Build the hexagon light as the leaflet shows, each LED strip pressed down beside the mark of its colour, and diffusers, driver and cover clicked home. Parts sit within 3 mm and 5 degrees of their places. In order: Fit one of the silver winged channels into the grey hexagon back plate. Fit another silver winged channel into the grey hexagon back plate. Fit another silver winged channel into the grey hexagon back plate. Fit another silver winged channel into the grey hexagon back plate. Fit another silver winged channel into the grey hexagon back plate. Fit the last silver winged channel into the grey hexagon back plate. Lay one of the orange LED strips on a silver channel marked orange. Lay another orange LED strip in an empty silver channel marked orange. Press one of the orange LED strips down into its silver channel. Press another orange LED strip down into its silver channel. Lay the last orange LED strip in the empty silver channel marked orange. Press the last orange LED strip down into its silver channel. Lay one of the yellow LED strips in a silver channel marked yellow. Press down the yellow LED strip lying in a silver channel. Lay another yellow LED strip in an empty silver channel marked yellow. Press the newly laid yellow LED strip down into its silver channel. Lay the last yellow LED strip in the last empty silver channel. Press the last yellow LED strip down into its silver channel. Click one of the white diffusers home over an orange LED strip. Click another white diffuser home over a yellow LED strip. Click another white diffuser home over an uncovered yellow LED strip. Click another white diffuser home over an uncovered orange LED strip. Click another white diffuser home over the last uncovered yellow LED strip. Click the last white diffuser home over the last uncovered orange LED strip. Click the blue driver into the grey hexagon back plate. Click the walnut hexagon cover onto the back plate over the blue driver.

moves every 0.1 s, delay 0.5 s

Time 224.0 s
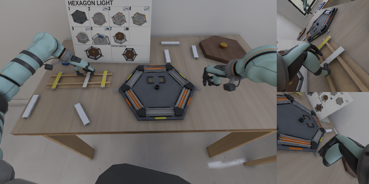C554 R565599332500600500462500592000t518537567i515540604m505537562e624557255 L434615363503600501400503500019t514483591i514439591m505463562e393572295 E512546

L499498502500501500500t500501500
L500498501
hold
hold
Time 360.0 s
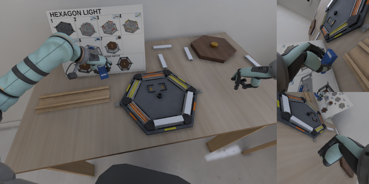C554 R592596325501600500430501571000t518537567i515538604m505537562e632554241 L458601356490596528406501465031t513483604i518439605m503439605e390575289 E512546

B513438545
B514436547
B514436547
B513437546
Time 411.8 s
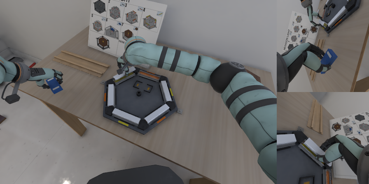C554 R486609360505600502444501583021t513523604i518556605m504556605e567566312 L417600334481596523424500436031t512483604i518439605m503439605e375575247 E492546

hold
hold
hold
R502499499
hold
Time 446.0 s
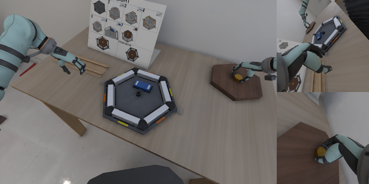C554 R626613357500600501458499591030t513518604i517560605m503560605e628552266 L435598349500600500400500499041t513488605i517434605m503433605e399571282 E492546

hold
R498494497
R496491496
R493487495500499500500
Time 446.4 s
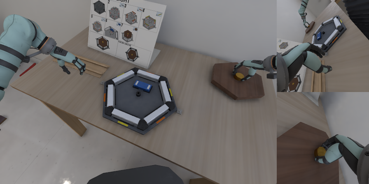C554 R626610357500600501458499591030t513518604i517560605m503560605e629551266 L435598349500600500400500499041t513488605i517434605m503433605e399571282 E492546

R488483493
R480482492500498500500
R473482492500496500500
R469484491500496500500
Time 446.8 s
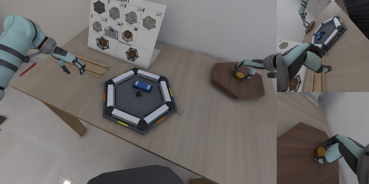C554 R625609357500600501458499591030t513518604i517560605m503560605e629550266 L435598349500600500400500499041t513488605i517434605m503433605e399571282 E492546

R466487491500496500500
R466490491500495500500
R467492491500495501500
R466493490500495501500
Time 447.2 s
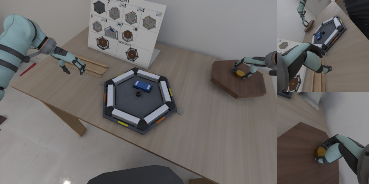C554 R620604355500600501456499590030t513518604i517560605m503560605e629545263 L435598349500600500400500499041t513488605i517434605m503433605e399571282 E492546

R465494490500495500500
R465494491500496500500
R465494491500496501500
R465494491500495501500
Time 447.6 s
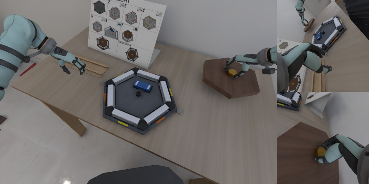C554 R606599352500600501450499587030t513518604i517560605m503560605e630539262 L435598349500600500400500499041t513488605i517434605m503433605e399571282 E492546

R465496491500495500500
R466496492500495500500
R466496491500496501500
R465497491501496501500
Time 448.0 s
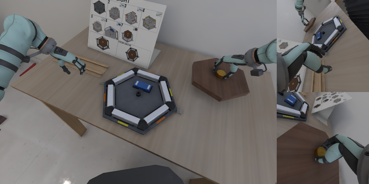C554 R591597348500600501445499583030t513518604i517560605m503560605e629538262 L435598349500600500400500499041t513488605i517434605m503433605e399571282 E492546

R465498491501495500500
R465498491500495500500t501526491m501491497
R465498491500495501500
R466498491500495501500
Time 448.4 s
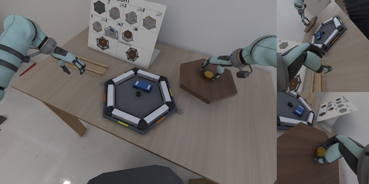C554 R575596345500600501439499579030t513518604i517560605m503560605e629541266 L435598349500600500400500499041t513488605i517434605m503433605e399571282 E492546

R466498492500496500500
R465497492500496500500
R465497493500495500500
R466498493500495500500
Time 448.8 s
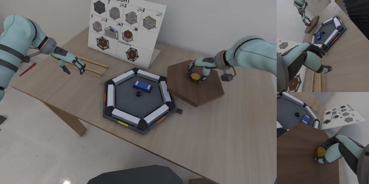C554 R560597342500600501433499575030t512518604i517560605m503560605e626546271 L435598349500600500400500499041t513488605i517434605m503433605e399571282 E492546

R466499492500496500500
R466500492501496501500
R466501492501496501500
R466501493500496500500
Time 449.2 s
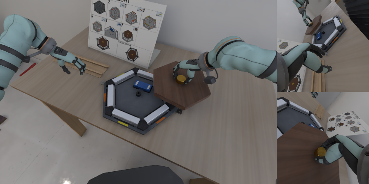C554 R545597338499600501428499570030t511518604i517560605m503560605e622552280 L435598349500600500400500499041t513488605i517434605m503433605e399571282 E492546

R466501494500496500500t504526492i500482495
R468502495500496500500
R471502496500497501500
R475503497500497501500
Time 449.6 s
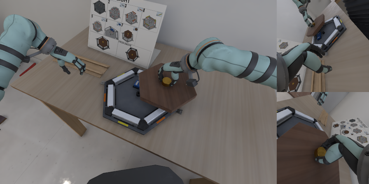C554 R529597336499600501424499565030t511518604i517560605m503560605e614557289 L435599349500600500400500499041t513488605i517434605m503433605e399571282 E492546

R480503498
R486504499501499500500
R490503500
R493502499
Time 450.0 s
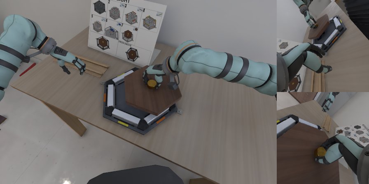C554 R515599334500600501420499560030t512518604i518560606m503560605e604562297 L435599349500600500400500499041t513488605i517434605m503433605e399571282 E492546

R497501499
R498500499
R499499499
hold
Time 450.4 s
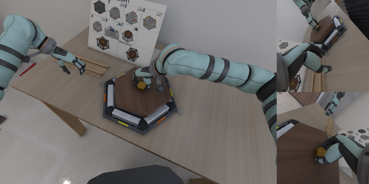C554 R505602334499600501418499558030t512518604i518560606m503560605e596566302 L435599349500600500400500499041t513488605i517434605m503433605e399571282 E492546

R500498499
hold
hold
hold
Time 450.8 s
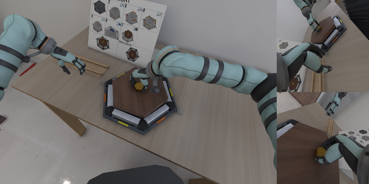C554 R503603334499600501418499558030t512518604i518560606m503560605e594567302 L435599349500600500400500499041t513488605i517434605m503433605e399571282 E492546

hold
R501498499
R502498499
hold
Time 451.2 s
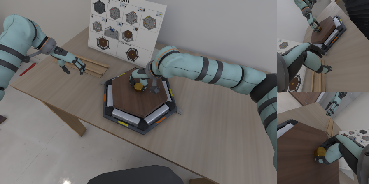C554 R503604334499600501418498558030t512518604i518560606m503560605e594567302 L435599349500600500400500499041t513488605i517434605m503433605e399571282 E492546

hold
Rt504526492m500491497
hold
hold
hold
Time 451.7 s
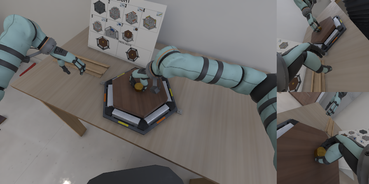C554 R503604334499600501418498558030t512518604i518560606m503560605e594567302 L435599349500600500400500499041t513488605i517434605m503433605e399571282 E492546

R500498499
R500499499500501501500
R500499499500502501500
R500499499500502500500
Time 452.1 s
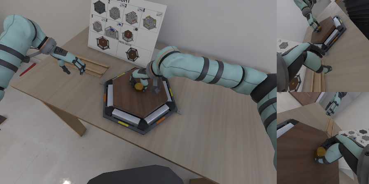C554 R503604334499600501418498558030t513518604i518560606m503560605e594567302 L435599349500600500400500499041t513488605i517434605m503433605e399571282 E492546

R500499499500502500500
R500499499
hold
R501498498
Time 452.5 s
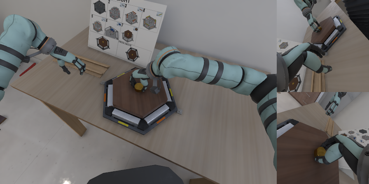C554 R503604334498600501419498558030t513517604i518560606m503560605e594568302 L435599349500600500400500499041t513488605i517434605m503433605e399571282 E492546

hold
hold
hold
hold
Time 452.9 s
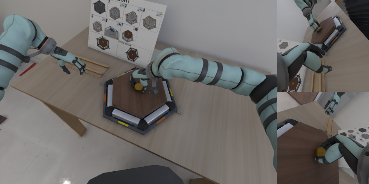C554 R503605334498600501420498560030t513517604i518560606m503560605e594568302 L435599349500600500400500499041t513488605i517434605m503433605e399571282 E492546

hold
R501498499501500500500
hold
R500498499500499500500
R500498499
R500499499
hold
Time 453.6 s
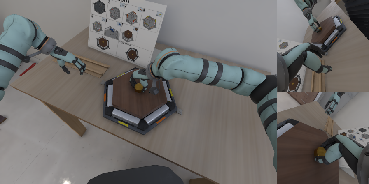C554 R503605334498600501420498560030t513517604i518560606m503560605e594568302 L435599349500600500400500499041t513488605i517434605m503433605e399571282 E492546

R500500499
R500501499
R501501499
R500501498501500500500
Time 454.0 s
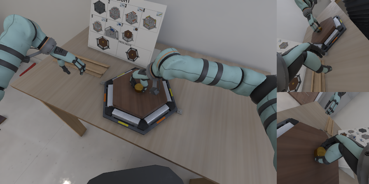C554 R503605334498600502420498559030t513517604i518560606m503560605e594568302 L435599349500600500400500499041t513488605i517434605m503433605e399571282 E492546

R500501499
R501501499
R501501499
R500501499
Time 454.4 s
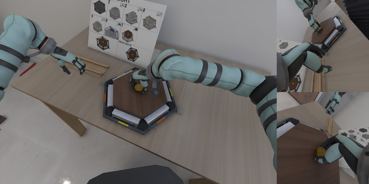C554 R503606334498600501420498559030t513517604i518560606m503560605e594569302 L435599349500600500400500499041t513488605i517434605m503433605e399571282 E492546

R500501498
R500501498
R500501499
R501501499
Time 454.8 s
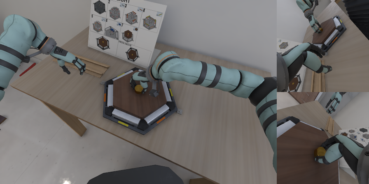C554 R503607334498600502420497559030t513517604i518560606m503560605e594570301 L435599349500600500400500499041t513488605i517434605m503433605e399571282 E492546

R501501499
R500498499
hold
hold
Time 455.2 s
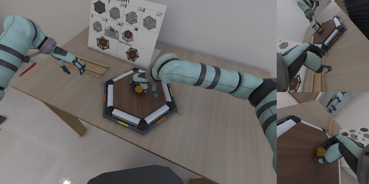C554 R503609334498600502420497559030t513517604i518560606m503560605e594571301 L435599349500600500400500499041t513488605i517434605m503433605e399571282 E492546

hold
hold
hold
hold
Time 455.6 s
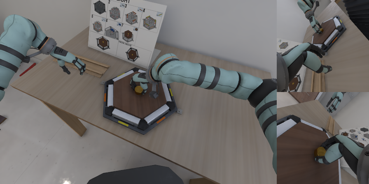C554 R503609334498600502420497560030t513518604i518560606m503560605e594571301 L435599349500600500400500499041t513488605i517434605m503433605e399571282 E492546

hold
R500499499
R501499499
R501500499
R501501499
R501501499
hold
R501502499
hold
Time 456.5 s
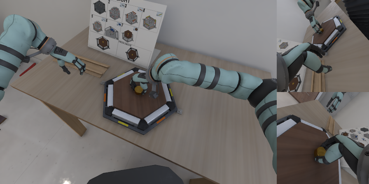C554 R503609334498600502420497559030t513518604i518560606m503560605e594571301 L435599349500600501400500499041t513488605i517434605m503433605e399571282 E492546

Rt502526492i499482494
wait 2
R501501499
R501499499
R501498499
R500497499
R500496499
hold
R501496499
hold
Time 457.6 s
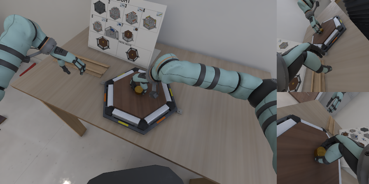C554 R503609334498600502420497559030t513518604i518560605m503560605e594571301 L435599349500600500400500499041t513488605i517434605m503433605e399571282 E492546

hold
R500498499t500514497i499491498m501495498
Rt500501500i500500501m500499500
R501498499t500499500i500501500m500501500
Rt500499500i500501500m500502500
Rt500498500i500502500m500502500
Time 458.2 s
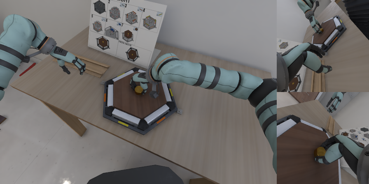C554 R503609334498600502420498559030t513518604i518560605m503560605e594571301 L435598349500600500400500499041t513488605i517434605m503433605e399571281 E492546

Rt500498500i500502500m500503500
Rt500492499i500508499m500508500
Rt500493500i499508499
hold
hold
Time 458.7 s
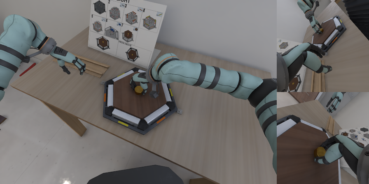C554 R503609334498600502420497559034t513515605i519562606m503562605e594571301 L435599349500600500400500499041t513488605i517434605m503433605e399571282 E492546

hold
Rt500499500i500502500m500502500
Rt500496500i500505500m500506500
hold
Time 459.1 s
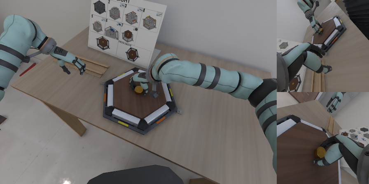C554 R503609334498600502420497559048t513509604i518569605m503569605e594571301 L435599349500600500400500499041t513488605i517434605m503433605e399571282 E492546

hold
hold
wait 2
R500495499
R500491499
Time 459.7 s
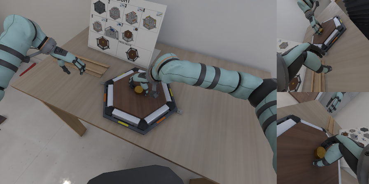C554 R503609334498600502420497559057t513505605i518575605m503574605e594571301 L435599349500600500400500499041t513488605i517434605m503433605e399571282 E492546

R502484498
R504477498
R509470497
R516467495
R525472494500502500500
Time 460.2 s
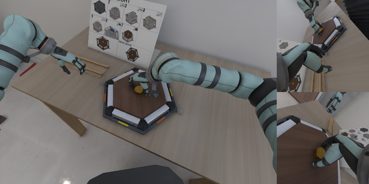C554 R503608334498600502420497559059t513504605i518575605m503576605e594570301 L435599349500600500400500499041t513488605i517434605m503433605e399571282 E492546

R533481493499506500500
R537488491499509500500
R538492491500511500500
R539495491500513500500
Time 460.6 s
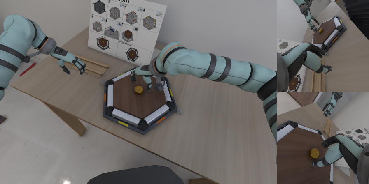C554 R506597333498600502420497560059t513504605i518575605m503576605e597564302 L435599349500600500400500499041t513488605i517434605m503433605e399571282 E492546

R540497491499513499500
R539498491499513499500
R539498490500514500500
R539498490500514500500
